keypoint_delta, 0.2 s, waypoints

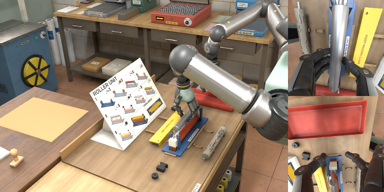R 291 833 1505, 0 100 0, 86 0 -51, 48, tips 0 -34 145, 23 101 131, 0 32 146, -23 102 130. L 150 848 1308, 9 99 -6, -86 10 51, 25, tips 0 22 144, 23 -21 146, 0 -21 147, -23 -21 147. Base. Camera 1825, -3 49 87, 100 5 0

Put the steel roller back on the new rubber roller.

R500500500497500502504500497t500500500i500503498r500500500 L501498500512498492487501507t500467482i500518493m500519493r500519493 B500500500
